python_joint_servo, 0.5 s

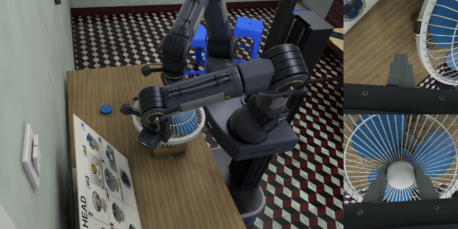R joints -47 39 1 86 -15 71 54, 376 95 1006, 0 0 -100, 1 -100 0, 43. L joints 14 24 14 87 -13 77 -40, 460 247 989, -13 -23 -96, -68 -69 26, 0. Torso joints 479. Base. Camera 623 794 1678, -25 -67 -70, -96 27 9
right.servo_j([-0.821, 0.674, 0.020, 1.503, -0.258, 1.241, 0.948])
right.gripper.move(0.043)
left.servo_j([0.243, 0.423, 0.240, 1.522, -0.224, 1.345, -0.700])
left.gripper.move(0.000)
torso.move(0.479)
base.move(0.000, 0.000, 0.000)

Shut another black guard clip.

right.servo_j([-0.821, 0.675, 0.020, 1.501, -0.258, 1.243, 0.948])
right.gripper.move(0.022)
left.servo_j([0.356, 0.053, 0.223, 1.933, -0.163, 1.132, -0.845])
